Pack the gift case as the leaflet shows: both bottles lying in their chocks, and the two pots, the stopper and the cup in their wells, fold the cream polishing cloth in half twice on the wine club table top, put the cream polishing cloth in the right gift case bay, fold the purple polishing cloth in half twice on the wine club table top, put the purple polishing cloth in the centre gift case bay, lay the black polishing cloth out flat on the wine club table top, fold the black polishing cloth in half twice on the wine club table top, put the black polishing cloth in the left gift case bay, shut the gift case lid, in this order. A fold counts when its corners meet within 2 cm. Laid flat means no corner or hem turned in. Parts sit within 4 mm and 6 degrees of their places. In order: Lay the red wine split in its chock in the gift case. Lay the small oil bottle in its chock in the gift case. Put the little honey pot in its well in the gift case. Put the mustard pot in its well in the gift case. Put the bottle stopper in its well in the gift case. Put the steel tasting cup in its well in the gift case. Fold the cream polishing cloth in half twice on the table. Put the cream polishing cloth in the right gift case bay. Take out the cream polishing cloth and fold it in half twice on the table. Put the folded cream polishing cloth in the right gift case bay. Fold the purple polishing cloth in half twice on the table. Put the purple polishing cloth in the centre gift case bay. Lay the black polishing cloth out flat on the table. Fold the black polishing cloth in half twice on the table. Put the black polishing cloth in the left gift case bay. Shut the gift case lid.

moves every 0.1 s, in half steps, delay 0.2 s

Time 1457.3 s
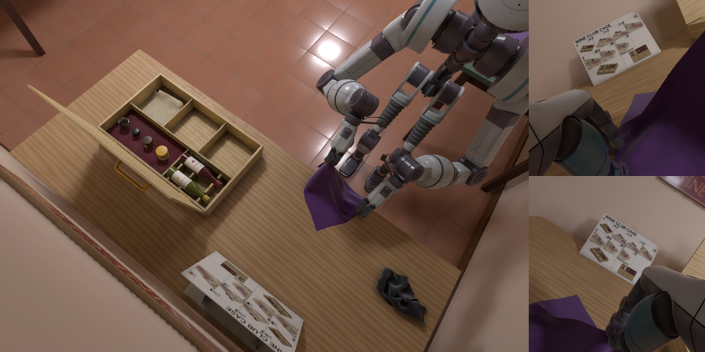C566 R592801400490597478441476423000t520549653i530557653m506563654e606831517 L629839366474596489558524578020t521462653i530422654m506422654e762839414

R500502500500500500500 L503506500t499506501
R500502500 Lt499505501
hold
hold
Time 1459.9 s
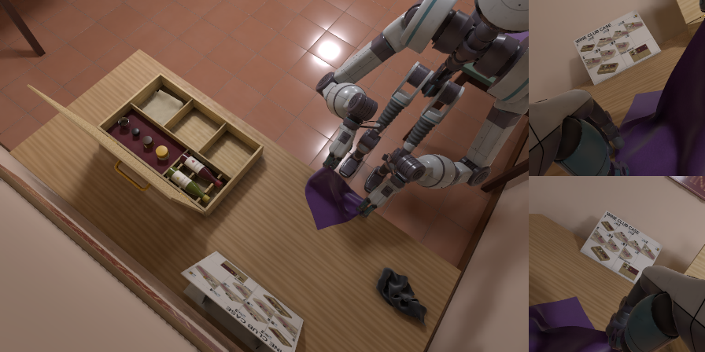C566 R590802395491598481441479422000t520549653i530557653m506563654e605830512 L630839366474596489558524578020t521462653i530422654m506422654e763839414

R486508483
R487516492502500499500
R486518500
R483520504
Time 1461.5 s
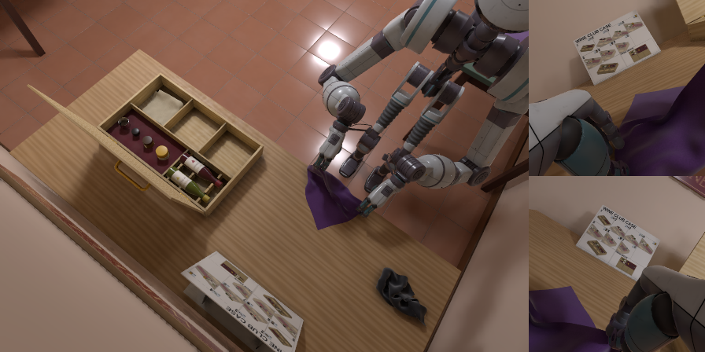C566 R583814400489596476441474424000t520549653i530557653m506563654e610833528 L630839366474596489558524578020t521462654i530422654m506422654e763839414

R505510514497500502500
hold
R500504503498500501500
hold
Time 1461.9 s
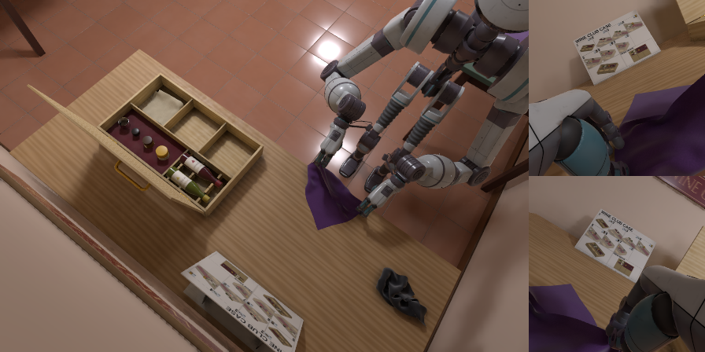C566 R585816404486595473442470425000t520549653i530557653m506563654e613835536 L630839366474596489558524578020t521462653i530422654m506422654e763839414

hold
hold
hold
hold
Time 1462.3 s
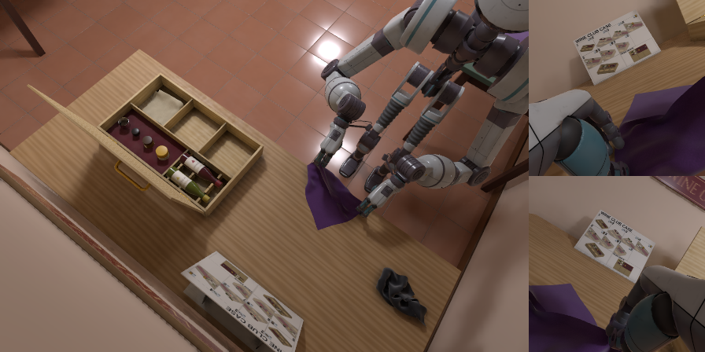C566 R585816405486595472442469425000t520549653i530557653m506563654e614835537 L630839366474596489558524578020t521462653i530422654m506422654e763839414

R503496498 L499500498t501503501
R505492497 L499494498
R508488497501500502500 L498486497
R510486498 L495478496t500499500
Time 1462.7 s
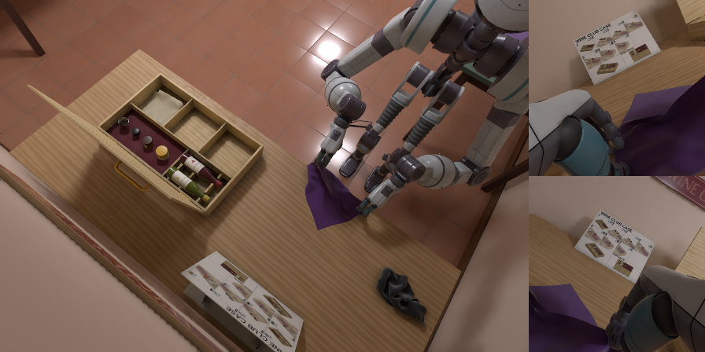C566 R585816404486595472442469425000t520549653i530557653m506563654e614835536 L630838366474596489558524578022t522464654i530422654m506422654e763839414

R513484498 L490474490t499498499
R514484500502500499500 L484472484
R516482501e491496487 L476472476t499498499
R517482500 L471472472t500499500
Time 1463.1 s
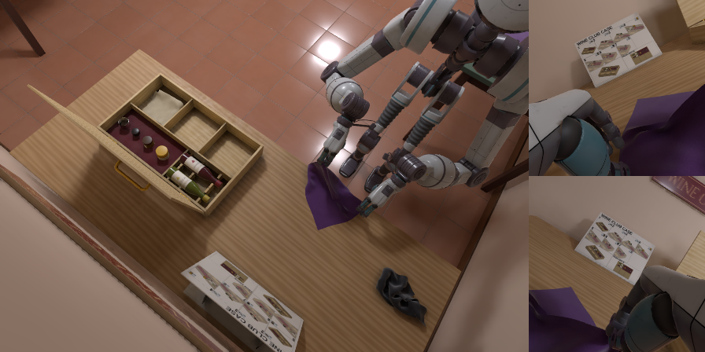C566 R587813404485595472442469425000t520549653i530557653m506563654e613835534 L629834365474596489558524578021t522464654i530422654m506422654e761839412

R517482500 L465472468
R516482499 L462474470
R514484500 L456482472500504500500
R513486501 L453492474497506500500
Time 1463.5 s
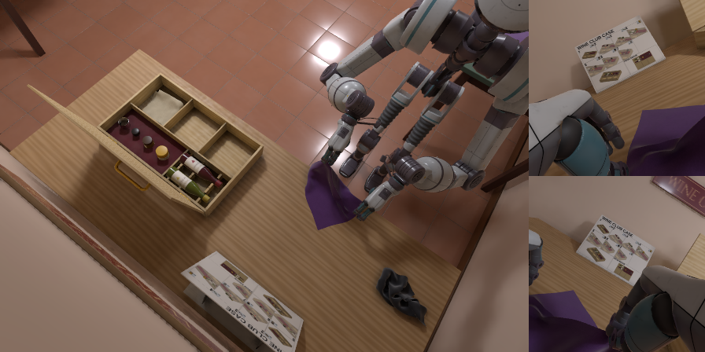C566 R591809404485595473442469425000t520549653i530557653m506563654e612835531 L622828359474596489558524578020t521462653i530422654m506422654e753836407

R510490500 L450500477497510500500e467482470
R508492501 L445504480497512500500e467480470
R508494501 L445506480499514498500
R507494503 L443506481500514500500
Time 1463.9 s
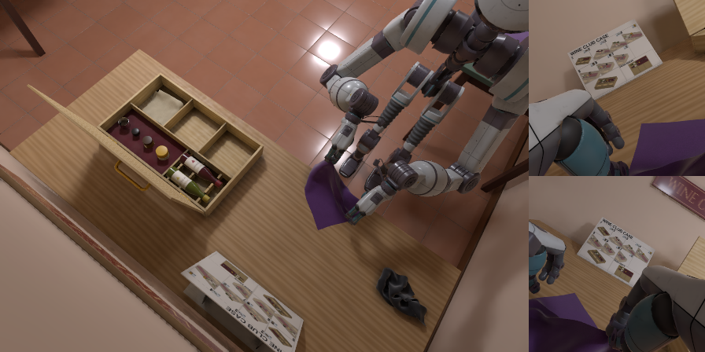C566 R593806404485595473442469425000t520549653i530557653m506563654e612835529 L612827354475596490562524574020t521462653i530422654m506422654e744833402

R506496501 L444508483498514501500
R506496501 L443508481498514501500
R507494503 L443508481497514500500
R507494503 L445506480497514500500e471466462
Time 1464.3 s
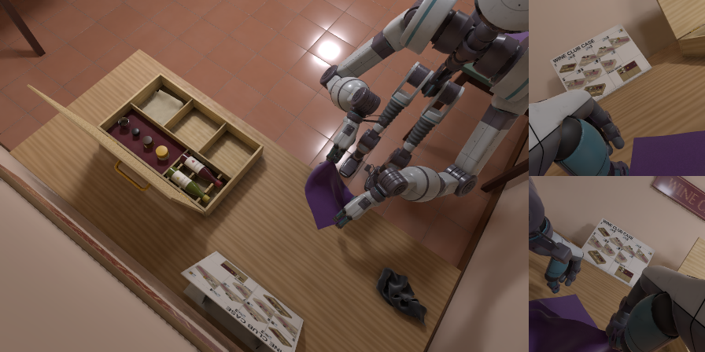C566 R594805404485595473442470424000t520549653i530557653m506563654e612835528 L600828350475596491570524568020t521462653i530422654m506422654e737829396

L458506485500512500500e486464456
R503498500 L475504488500508500500e498472462
L489504495e502488482
hold
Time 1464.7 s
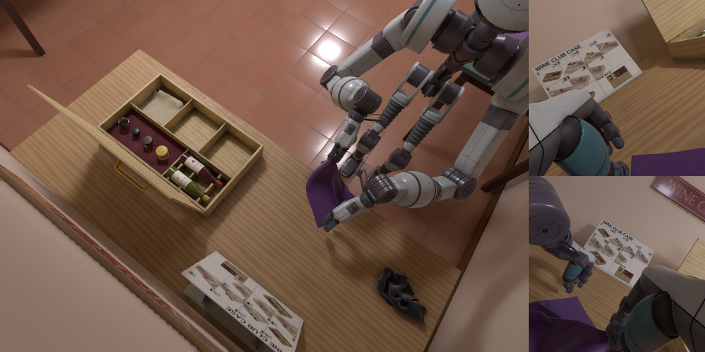C566 R595804405485595473442469425000t520549653i530557653m506563654e612835527 L590830347475597493576524561020t521462653i530422654m506422654e730822389

R500500500
hold
L500500500
hold
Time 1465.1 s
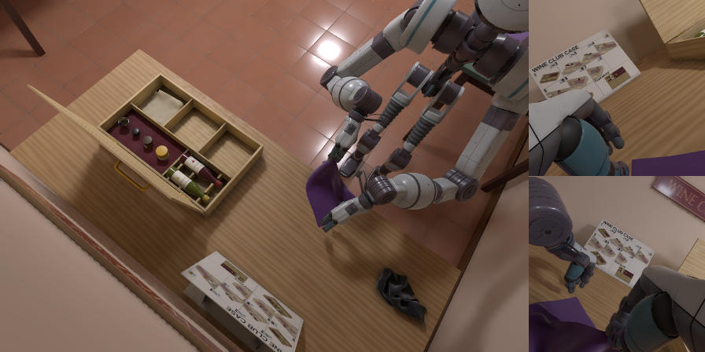C566 R596804405486595473442470424000t520549653i530557653m506563654e612835527 L590830346475597493576524560020t521462653i530422654m506422654e730821387

hold
hold
hold
hold
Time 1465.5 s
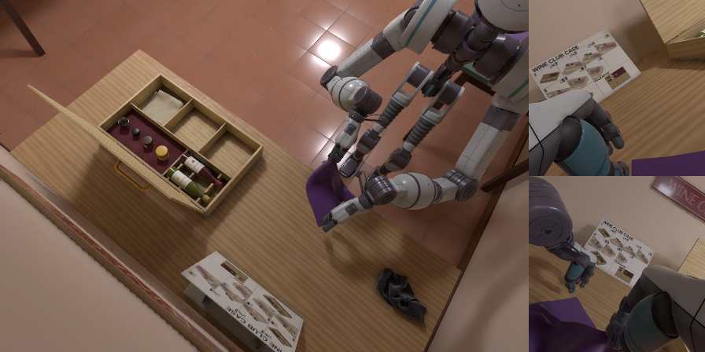C566 R596804405486595473442470424000t520549653i530557653m506563654e612835527 L590830346475597493576524560020t521462653i530422654m506422654e730821387

hold
L496506501
L491512501
L486516505
L486518508
L484518509
L483518507
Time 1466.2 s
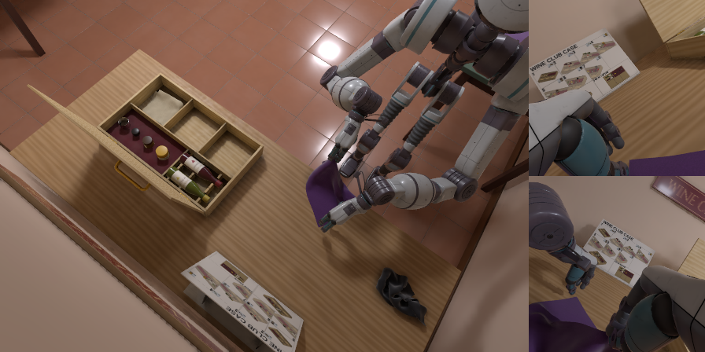C566 R596804405486595473442470424000t520549653i530557653m506563654e612835527 L588832347475597493576524560020t521462653i530422654m506422654e729821388

L486514505500500503500e496496498
L492510503e505492489
Le505492489
hold
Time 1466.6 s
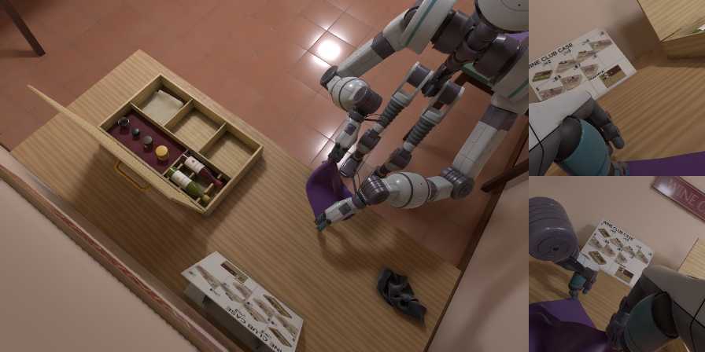C566 R596804405486595473442470424000t520549653i530557653m506563654e612835527 L585835348475596493576524560020t521462653i530422654m506422654e727822389

hold
L498500501
hold
hold
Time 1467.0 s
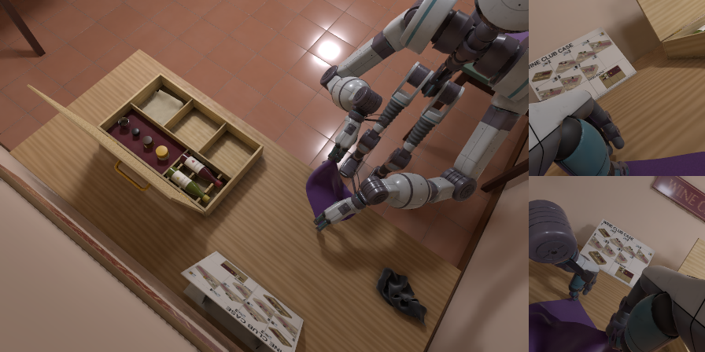C566 R596804405486595473442470424000t520549653i530557653m506563654e612835527 L584836348474596493576525560020t521462653i530422654m506422654e728821388

L500504500
L500512500
L500516500
L500516500
L500512500
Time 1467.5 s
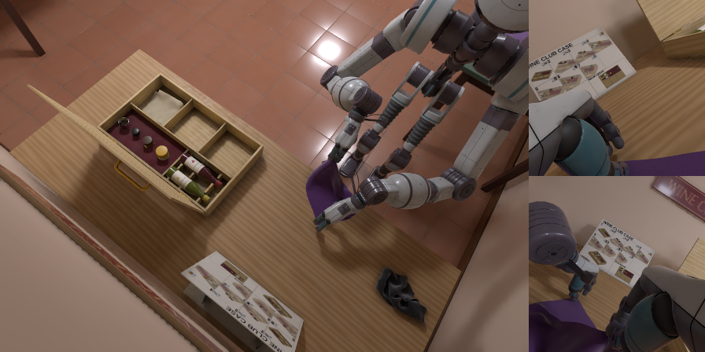C566 R596804405486595473442470424000t520549653i530557653m506563654e612835527 L584837348474596493576525560020t521462653i530422654m506422654e728821388

L500508500
L500506500
L500506500
hold
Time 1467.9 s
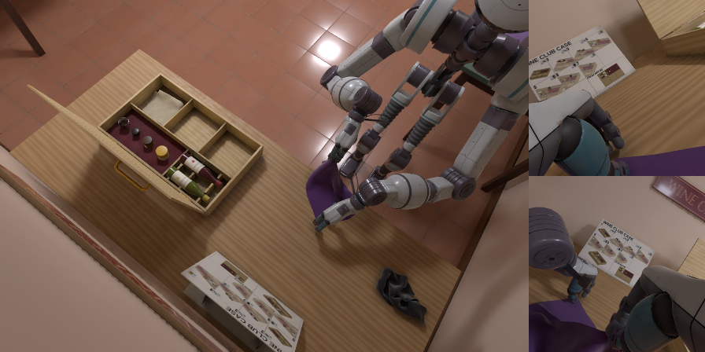C566 R596804405486595473442470424000t520549653i530557653m506563654e612835527 L584839348474596493576525560020t521462653i530422654m506422654e728821389

Lt500501500
hold
hold
L500504500
Lt500502501
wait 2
R500506503 L502506496
R496512505498500501500 L504506492
R495518506 L508506487
R495520506497500502500 L509504484t498503500
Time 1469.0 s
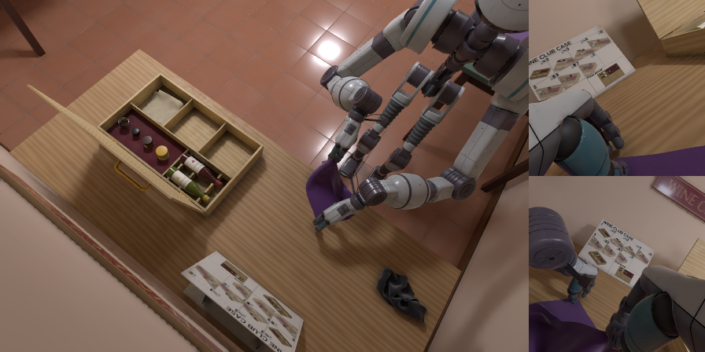C566 R596804405486595473442470424000t520549653i530557653m506563654e612835527 L584839348474596493576525560020t522462653i530422654m506422654e728821389

R495524506 L511504480t497503500
R496526508 L511504480
R493524507498500501500 L512504482
R493524507497500502500 L510504483t497502500
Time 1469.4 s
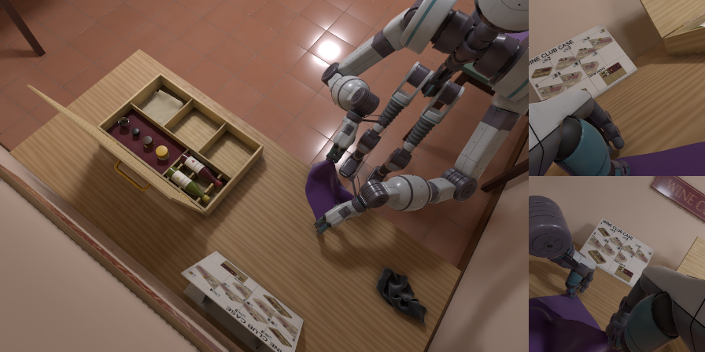C566 R595809406485595471442468425000t520549653i530557653m506563654e615836533 L586839346474596493576525560020t523462653i530422654m506422654e730821388

R493524505 L509504484t496502500
R494526502 L507504485
R492526499 L508504487
R489528498502500499500 L506504488
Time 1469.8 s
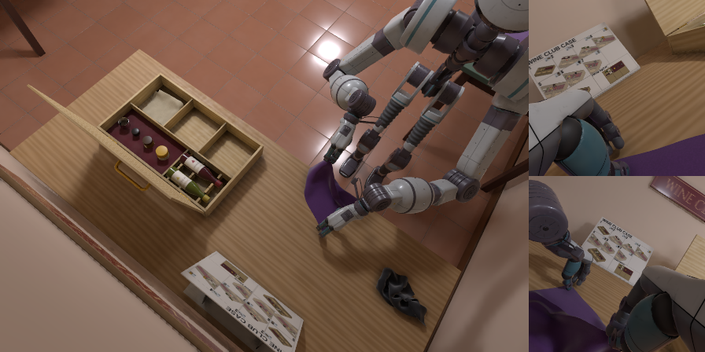C566 R593813408484594470443466425000t520549653i530557653m506563654e617836539 L588839343474596493576525560020t522462653i530422654m506422654e731820387

R489526498503500498500 L505504487
R489526498 L505506487
R489526498 L505506487t498502501
R491526497502500499500 L506506488
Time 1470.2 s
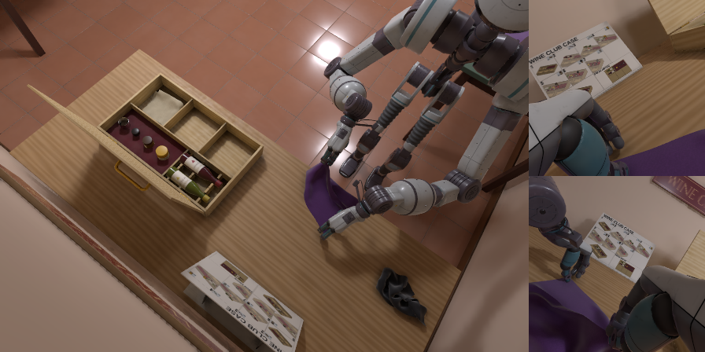C566 R592819408484594471443467425000t520549653i530557653m506563654e618836542 L589839340474596493576525560020t521462653i530422654m506422654e732820386

R490520497 L505506489
R493516497 L503506490
R496508498
hold
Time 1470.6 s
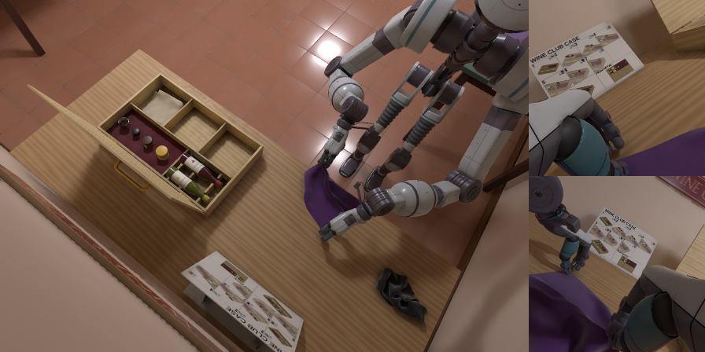C566 R590824407485595472442469425000t520549653i530557653m506563654e619836543 L590839338474596493576525560020t522462653i530422654m506422654e733820385

hold
hold
hold
hold
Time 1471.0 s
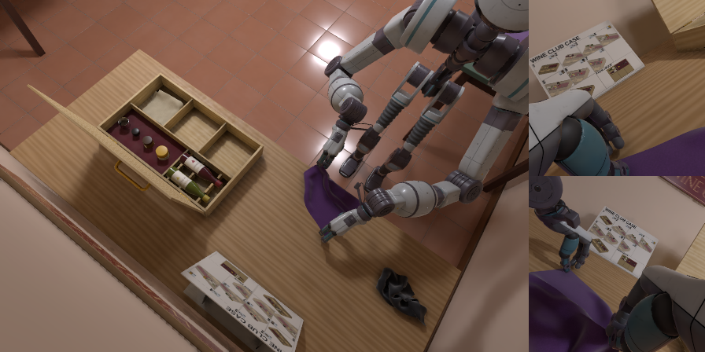C566 R589825407485595472442469425000t520549653i530557653m506563654e619836544 L590839338474596493576525560020t522462654i530422654m506422654e733819385

hold
R497504495503500498500 L504508495t497502500
R491508491504500495500 L506508491
R486514488505500494500 L506508488
R482518485508500494500 L506506488
R482516485510500493500 L508506487t496503500
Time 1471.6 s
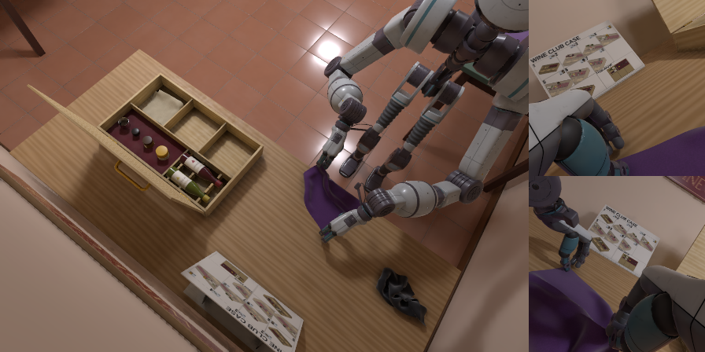C566 R589825406487595473442470424000t520549653i530557653m506563654e618836542 L590839338474596493576525560020t522462653i530422654m506422654e733819385

R482516485508500494500 L507506485
R484516484508500494500 L507506485t496504500
R484518484508500494500e478492479 L506506488t497504500
R481516484510500493500e476492476 L506506488
